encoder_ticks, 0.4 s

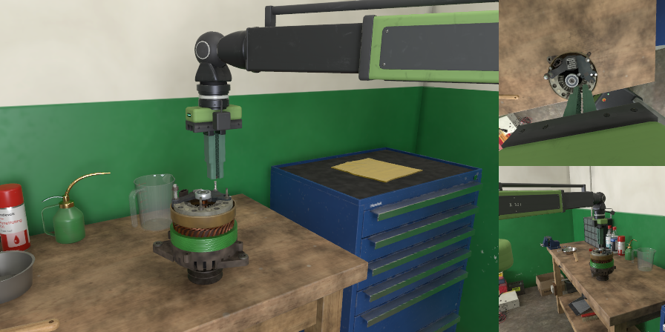R joints 18 191 0 -90 -152, 726 -220 254, 0 0 -100, -72 -70 0, 7. Torso joints 891. Camera 471 565 493, 21 -94 -26, -97 -22 1
2253,191,2048,1023,316,7,891

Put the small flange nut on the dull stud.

2275,177,2049,1023,139,0,891
